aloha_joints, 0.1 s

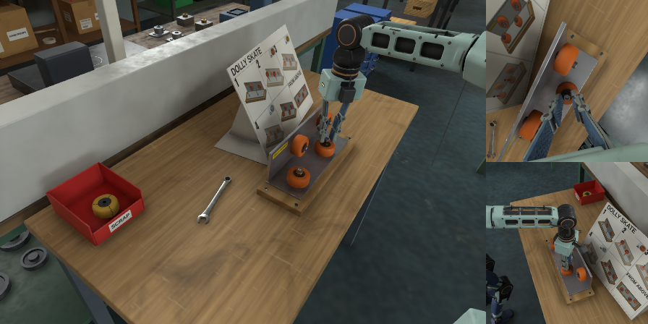R joints -91 -67 -112 61 -59 83 33, 338 -560 100, 0 0 -100, -92 -38 0, 22. Torso joints 381. Camera 408 220 615, 16 -74 -65, -97 -25 5
[-1.583, -1.174, -1.958, 1.063, -1.034, 1.450, 0.570, 0.16, 0.381]

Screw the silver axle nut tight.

[-1.577, -1.202, -1.908, 1.054, -1.082, 1.481, 0.116, 0.16, 0.381]
